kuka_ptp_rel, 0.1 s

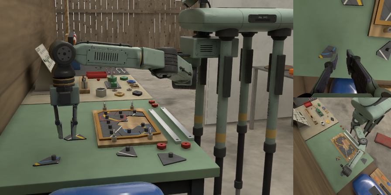R joints -66 108 96 52 -109 -97 -80, 736 414 87, -1 -2 -100, -100 -7 1, 26. Torso joints 617. Base. Camera 691 1445 428, -19 -96 -22, -98 20 0

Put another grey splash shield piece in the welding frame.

PTP_REL {A1 4.34, A2 -1.08, A3 0.98, A4 -8.23, A5 1.11, A6 -1.06, A7 -0.48}
GRIP(25.0)
